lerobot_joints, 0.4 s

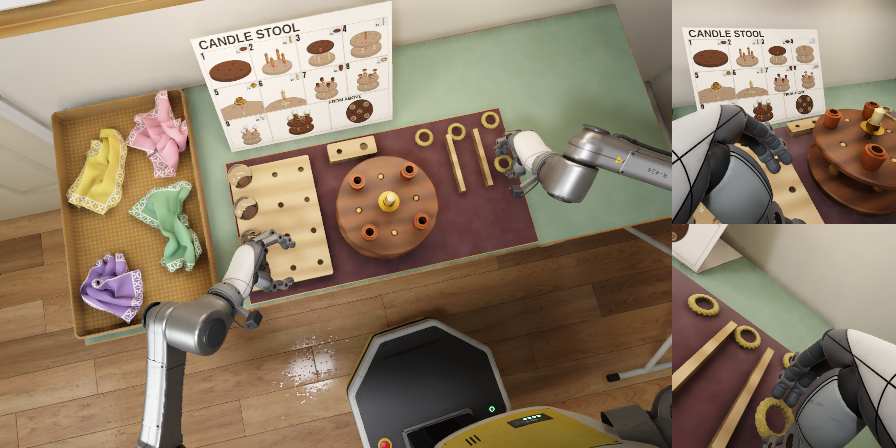R joints 57 68 -61 107 -132 64 -115, 624 -275 65, 2 0 -100, 100 -10 2, 35, tips 14 21 134, 25 72 135, 7 73 136, -11 46 63. L joints 15 69 -7 107 -82 58 -160, 530 282 192, -13 -60 -79, -98 20 0, 55, tips 13 -15 134, 26 -86 135, 7 -86 136, -11 -43 71. Torso joints 680. Base. Camera 423 217 1087, 17 -6 -98, -30 -95 0
{"right_j1.pos": 56.5, "right_j2.pos": 68.2, "right_j3.pos": -61.4, "right_j4.pos": 107.1, "right_j5.pos": -132.3, "right_j6.pos": 64.3, "right_j7.pos": -114.9, "right_grip.pos": 34, "right_thumb_x.pos": 13.7, "right_thumb_y.pos": 21.0, "right_thumb_z.pos": 133.9, "right_index_x.pos": 25.4, "right_index_y.pos": 71.6, "right_index_z.pos": 135.1, "right_middle_x.pos": 7.1, "right_middle_y.pos": 73.2, "right_middle_z.pos": 135.7, "right_ring_x.pos": -10.7, "right_ring_y.pos": 45.5, "right_ring_z.pos": 63.0, "left_j1.pos": 14.7, "left_j2.pos": 68.5, "left_j3.pos": -6.5, "left_j4.pos": 106.8, "left_j5.pos": -82.2, "left_j6.pos": 58.5, "left_j7.pos": -160.0, "left_grip.pos": 53, "left_thumb_x.pos": 12.7, "left_thumb_y.pos": -14.7, "left_thumb_z.pos": 134.1, "left_index_x.pos": 25.8, "left_index_y.pos": -86.4, "left_index_z.pos": 135.1, "left_middle_x.pos": 7.2, "left_middle_y.pos": -86.2, "left_middle_z.pos": 135.6, "left_ring_x.pos": -10.7, "left_ring_y.pos": -43.3, "left_ring_z.pos": 71.0, "t1.pos": 680.2, "forward.pos": 0.0, "left.pos": 0.0, "turn_left.pos": 0.0}

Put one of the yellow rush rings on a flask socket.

{"right_j1.pos": 60.3, "right_j2.pos": 69.5, "right_j3.pos": -59.8, "right_j4.pos": 109.5, "right_j5.pos": -128.1, "right_j6.pos": 68.5, "right_j7.pos": -115.4, "right_grip.pos": 19, "right_thumb_x.pos": 14.7, "right_thumb_y.pos": 28.1, "right_thumb_z.pos": 132.9, "right_index_x.pos": 24.9, "right_index_y.pos": 68.8, "right_index_z.pos": 134.4, "right_middle_x.pos": 7.0, "right_middle_y.pos": 69.6, "right_middle_z.pos": 134.8, "right_ring_x.pos": -10.7, "right_ring_y.pos": 44.7, "right_ring_z.pos": 63.6, "left_j1.pos": 14.7, "left_j2.pos": 68.6, "left_j3.pos": -6.5, "left_j4.pos": 106.8, "left_j5.pos": -82.2, "left_j6.pos": 58.5, "left_j7.pos": -160.0, "left_grip.pos": 53, "left_thumb_x.pos": 12.1, "left_thumb_y.pos": -14.6, "left_thumb_z.pos": 134.0, "left_index_x.pos": 25.8, "left_index_y.pos": -85.7, "left_index_z.pos": 135.1, "left_middle_x.pos": 7.2, "left_middle_y.pos": -85.8, "left_middle_z.pos": 135.5, "left_ring_x.pos": -10.7, "left_ring_y.pos": -44.1, "left_ring_z.pos": 70.6, "t1.pos": 680.2, "forward.pos": 0.0, "left.pos": 0.0, "turn_left.pos": 0.0}
